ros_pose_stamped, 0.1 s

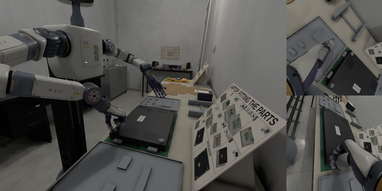R 383 -191 36, -1 1 -100, 49 87 0, 7, tips 12 30 124, 17 62 126, 6 44 70, -10 41 63, -21 40 57. L 465 257 110, 30 -81 -50, -54 -58 61, 30, tips 56 -104 74, 27 -143 97, 4 -154 102, -18 -145 97, -40 -123 85. Base. Camera 688 -690 380, -31 90 -30, 94 33 3
right_pose: {position: {x: 0.3826, y: -0.1907, z: 0.0364}, orientation: {x: -0.252, y: -0.968, z: -0.003, w: 0.008}}
right_gripper: {position: 0.0074}
right_thumb: {thumb_x: 0.0122, thumb_y: 0.0304, thumb_z: 0.1243}
right_index: {index_x: 0.0169, index_y: 0.0619, index_z: 0.1258}
right_middle: {middle_x: 0.0063, middle_y: 0.0438, middle_z: 0.0697}
right_ring: {ring_x: -0.0098, ring_y: 0.0411, ring_z: 0.0628}
right_little: {little_x: -0.0208, little_y: 0.0405, little_z: 0.0567}
left_pose: {position: {x: 0.4653, y: 0.2566, z: 0.1104}, orientation: {x: 0.847, y: -0.184, z: 0.267, w: 0.421}}
left_gripper: {position: 0.0295}
left_thumb: {thumb_x: 0.0559, thumb_y: -0.1040, thumb_z: 0.0741}
left_index: {index_x: 0.0268, index_y: -0.1434, index_z: 0.0971}
left_middle: {middle_x: 0.0043, middle_y: -0.1537, middle_z: 0.1017}
left_ring: {ring_x: -0.0177, ring_y: -0.1450, ring_z: 0.0974}
left_little: {little_x: -0.0397, little_y: -0.1229, little_z: 0.0853}
base: {forward: 0.0000, left: 0.0000, turn_left: 0.000}

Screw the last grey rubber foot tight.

right_pose: {position: {x: 0.3827, y: -0.1911, z: 0.0358}, orientation: {x: -0.253, y: -0.967, z: -0.002, w: 0.008}}
right_gripper: {position: 0.0000}
right_thumb: {thumb_x: 0.0152, thumb_y: 0.0284, thumb_z: 0.1243}
right_index: {index_x: 0.0149, index_y: 0.0639, index_z: 0.1258}
right_middle: {middle_x: 0.0063, middle_y: 0.0437, middle_z: 0.0698}
right_ring: {ring_x: -0.0098, ring_y: 0.0411, ring_z: 0.0619}
right_little: {little_x: -0.0206, little_y: 0.0405, little_z: 0.0568}
left_pose: {position: {x: 0.4654, y: 0.2564, z: 0.1104}, orientation: {x: 0.847, y: -0.184, z: 0.267, w: 0.420}}
left_thumb: {thumb_x: 0.0567, thumb_y: -0.1040, thumb_z: 0.0738}
left_index: {index_x: 0.0269, index_y: -0.1434, index_z: 0.0972}
left_middle: {middle_x: 0.0043, middle_y: -0.1528, middle_z: 0.1026}
left_ring: {ring_x: -0.0176, ring_y: -0.1447, ring_z: 0.0977}
left_little: {little_x: -0.0397, little_y: -0.1225, little_z: 0.0853}
